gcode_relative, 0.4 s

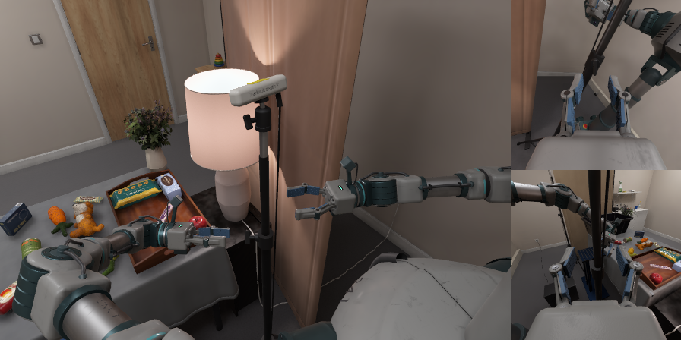R 412 -12 1235, 13 99 0, 99 -13 0, 68. L 462 163 1126, -37 -93 0, -84 34 42, 43. Base. Camera -62 214 1702, 78 -22 -58, -29 -96 -4

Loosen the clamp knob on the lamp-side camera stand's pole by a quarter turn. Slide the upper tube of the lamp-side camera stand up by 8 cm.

T1 G91 G1 X2.9 Y21.6 Z-0.3
T2 G91 G1 X-6.4 Y-18.1 Z0.0 A0.0 B-0.2 C0.0 S42.9
